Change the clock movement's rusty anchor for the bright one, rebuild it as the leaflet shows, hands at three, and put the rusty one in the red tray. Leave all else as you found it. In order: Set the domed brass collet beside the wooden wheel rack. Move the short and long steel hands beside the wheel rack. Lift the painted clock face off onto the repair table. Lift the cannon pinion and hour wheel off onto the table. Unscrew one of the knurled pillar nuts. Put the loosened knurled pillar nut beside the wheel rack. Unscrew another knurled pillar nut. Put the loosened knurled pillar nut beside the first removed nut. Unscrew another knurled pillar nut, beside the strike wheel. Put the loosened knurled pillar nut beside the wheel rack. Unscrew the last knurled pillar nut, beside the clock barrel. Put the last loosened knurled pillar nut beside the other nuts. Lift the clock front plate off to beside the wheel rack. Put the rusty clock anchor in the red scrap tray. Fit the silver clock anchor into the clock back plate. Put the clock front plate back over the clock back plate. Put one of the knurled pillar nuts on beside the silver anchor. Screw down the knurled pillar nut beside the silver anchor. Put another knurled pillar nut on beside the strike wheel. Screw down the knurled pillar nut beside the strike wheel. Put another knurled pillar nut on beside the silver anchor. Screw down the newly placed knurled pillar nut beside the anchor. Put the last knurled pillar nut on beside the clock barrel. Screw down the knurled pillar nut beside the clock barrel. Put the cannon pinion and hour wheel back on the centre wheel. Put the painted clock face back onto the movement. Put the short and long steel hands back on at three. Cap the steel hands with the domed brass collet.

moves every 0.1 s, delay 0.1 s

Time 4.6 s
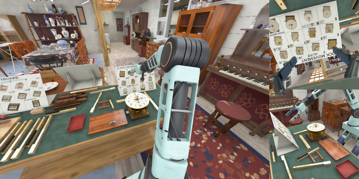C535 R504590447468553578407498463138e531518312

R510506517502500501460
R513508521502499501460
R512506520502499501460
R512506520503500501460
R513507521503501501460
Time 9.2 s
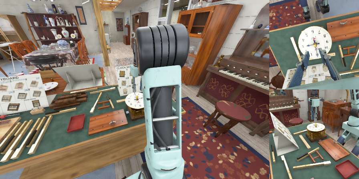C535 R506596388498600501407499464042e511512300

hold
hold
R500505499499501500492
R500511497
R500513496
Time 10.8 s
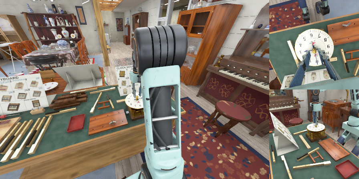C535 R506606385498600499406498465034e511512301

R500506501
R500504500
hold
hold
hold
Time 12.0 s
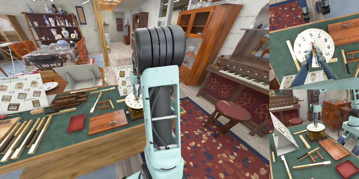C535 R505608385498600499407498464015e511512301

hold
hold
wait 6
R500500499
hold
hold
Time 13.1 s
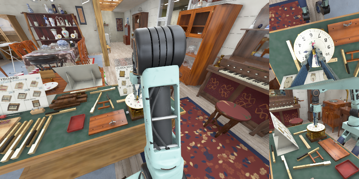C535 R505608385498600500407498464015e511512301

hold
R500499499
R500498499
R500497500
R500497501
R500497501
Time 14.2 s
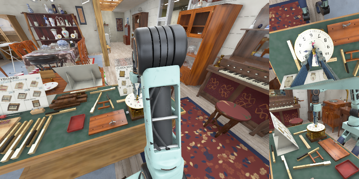C535 R505607385498600499407498464015e511512300

R500496500
R500495500
R500495500
R500496500
R500496500
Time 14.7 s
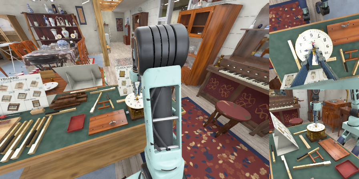C535 R505604385498600499407498464015e511512300

R501497500
hold
R500500500
hold
hold
R495500499
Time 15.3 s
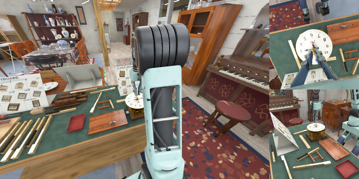C535 R506603385498600499407498464015e511512299

R489500498
R482499497
R477499496
R471499495
R467499493
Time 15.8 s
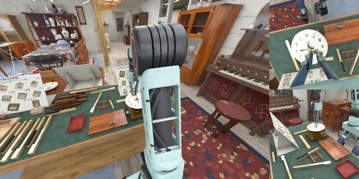C535 R500602384499600499407498464015e509512299

R462499492
R460499493
R459500493500500501500
R460501492
R461504492e485503499
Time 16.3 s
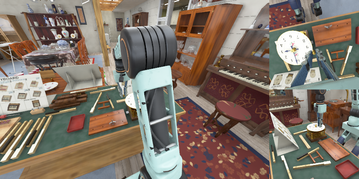C535 R480602380499600499407499464015e504512298

R461508492
R462512493
R463515493
R467521493
R473527493
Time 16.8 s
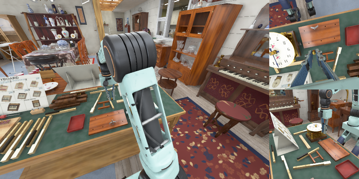C535 R456607375498600499407498464015e495515300

R481533495
R488537498
R494537500501501501500
R498534500
R499526500
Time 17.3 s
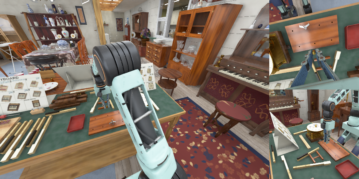C535 R447626373498600499406498465015e488520305

R499520501
R500514500
R500509499
R500504499
hold
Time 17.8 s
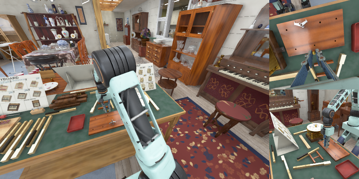C535 R446636373498600500406498465015e486523308

hold
hold
R505500501
R511501502500500499500
R518501502
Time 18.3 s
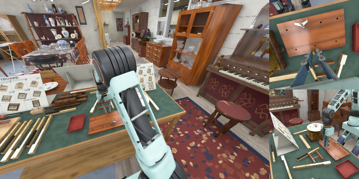C535 R448636373498600500406498465015e486523308

R522502503
R522504503
R518506502
R510507501499499499500
R503507501
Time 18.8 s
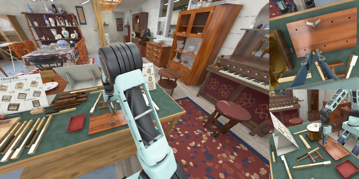C535 R458639375498600500406498465015e490521308

R499505500
hold
hold
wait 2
R500501500
R500502500
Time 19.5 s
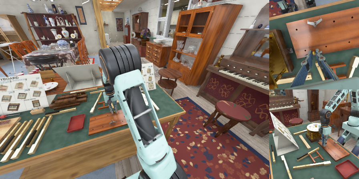C535 R458640375499600499407499464015e490522309

R500503500
R500502501
R500502501
R500502500
R500503499
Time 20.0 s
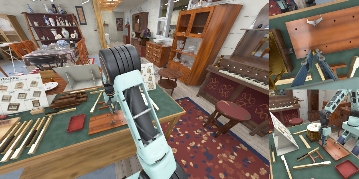C535 R458642375499600499407499464015e489523310

R501503500
R500500500
hold
hold
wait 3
R500500500500500500519
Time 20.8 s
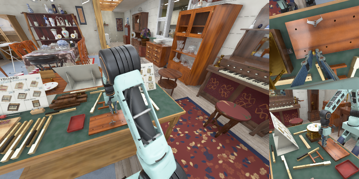C535 R458642375499600499407499464015e489523310

hold
R500501499
R500501499
hold
hold
hold
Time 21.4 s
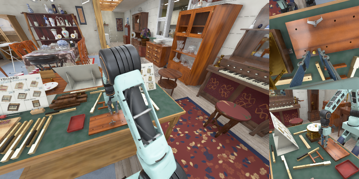C535 R459642375499600499407499464034e489522310

R500499499500500500500
R500495499
R499488500
R499482501
R500477500
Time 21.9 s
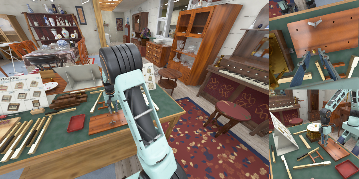C535 R458638374499600499407499464034e490521309

R500473500500501500500
R500479500
R500491501
R500499501500500500500
R500501500
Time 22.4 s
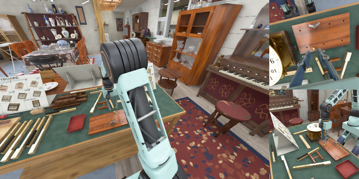C535 R458628375499600500406499465034e493518305

hold
R500497500
R501492500
R503485500
R504479500
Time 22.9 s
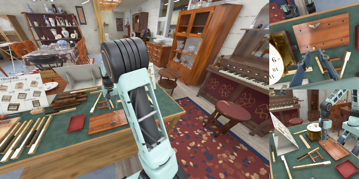C535 R459626374498600500406499465034e493518304

R504472501
R504467501
R509465502
R515465504
R523471506
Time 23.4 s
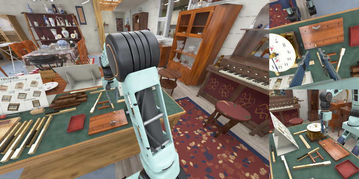C535 R462609375498600500406499465034e498514299

R530479507
R535488508
R538496508
R539500509500499500500
R539500509
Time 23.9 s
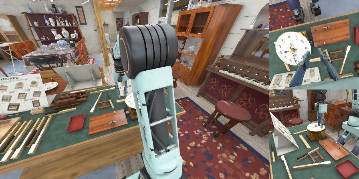C535 R478601379498600500406498465034e505512297

R540500509
R541502510
R537506509
R530510507
R521515504
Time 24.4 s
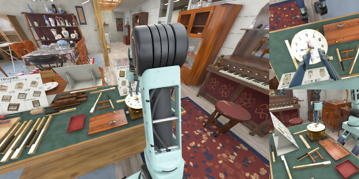C535 R500602384498600500407498464034e510512299

R509518502
R502515500
R500510500
R500506500
hold
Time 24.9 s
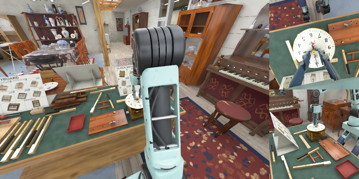C535 R506610385498600500407498464034e510513301

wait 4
R499499501
hold
hold
hold
R501502500
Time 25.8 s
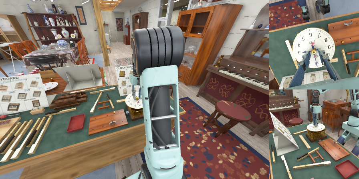C535 R505610385498600500407498464034e510513302

R501503499499501500500
hold
R500501500
hold
hold
R500500500500500500473
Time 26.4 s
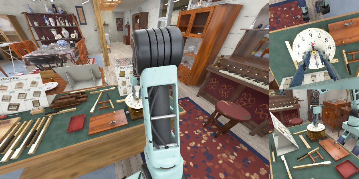C535 R505611385498600499406498465034e510513302

hold
hold
hold
hold
hold
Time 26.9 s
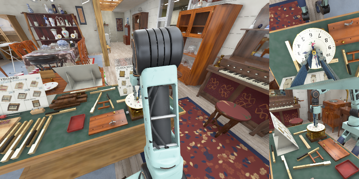C535 R505611385498600499406498465017e510513302

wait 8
R500499500
R500498500
R500498500
R500498500
R500497500
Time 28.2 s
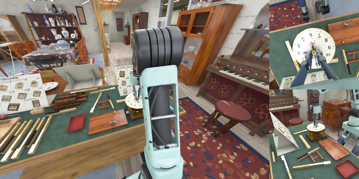C535 R505611385498600499406498465017e510513302

R499496499
R499495499
R500494500
R500494500
R501495500
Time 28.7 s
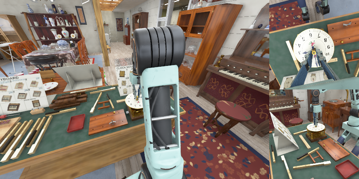C535 R505608385498600499406498465017e510513301

R501495500
R500495500
R500494499
R500494499
R500496500
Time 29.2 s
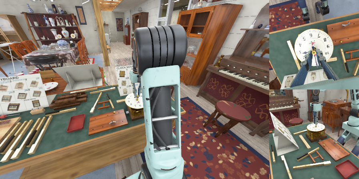C535 R505606385498600499406498465017e511512300

hold
R500500500
hold
hold
R497499498
R493499496
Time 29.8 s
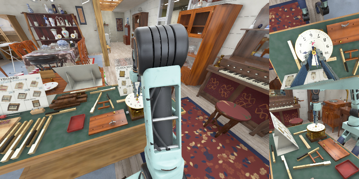C535 R505605385498600499406498465017e511512300

R489498494
R487498493
R483498490
R480498487
R476498486
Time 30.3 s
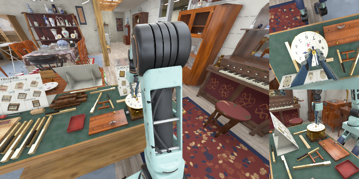C535 R499604381498600499406498465017e510511297

R473499485500499500500
R472499484
R472499484
R472500484
R473500484
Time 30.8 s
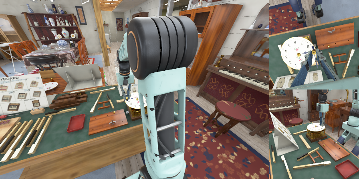C535 R486603374499600500407499464017e509509291

R473500484
R473502483
R473505483
R475508485
R481517489
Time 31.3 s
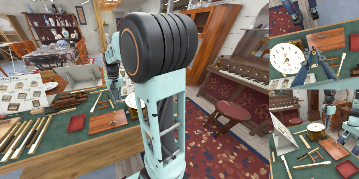C535 R469604363499600499407499464017e507509288

R489526493
R498530499
R504530502
R508531503
R509530503
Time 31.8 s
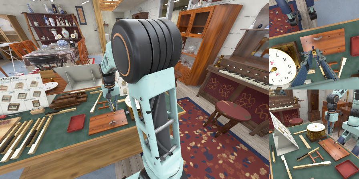C535 R465618361499600499407498464017e503510292

R509528503
R507524503
R505520502
R504517501
R504512500
